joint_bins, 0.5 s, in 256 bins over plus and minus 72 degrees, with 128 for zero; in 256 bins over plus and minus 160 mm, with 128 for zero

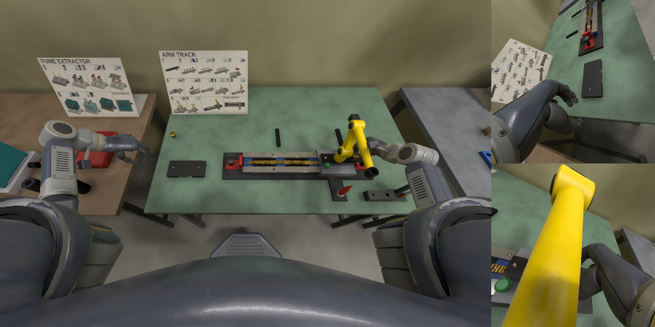R joints 92 50 -88 79 61 -47 1, 473 -464 112, 5 19 -98, 97 -25 0, 32, tips 13 23 124, 24 70 125, 7 70 125, -10 40 61, -22 39 55. L joints 74 47 -58 64 75 -89 -84, 443 428 133, 0 1 -100, -50 86 1, 32, tips 15 -23 125, 23 -70 125, 6 -70 126, -10 -40 66, -21 -39 59. Torso joints 753. Base. Head 0 62. Camera 97 0 745, 47 0 -88, 0 -100 0

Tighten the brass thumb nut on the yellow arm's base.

111 138 139 98 178 107 48 83 128 128 128 128 128 128 128 128 128 128 128 130 128 128 131 128 128 128 128 128 128 128 86 128 128 128 128 128 128 128 128 128 128 128 128 128 128 128 128 128 128 128 128 128
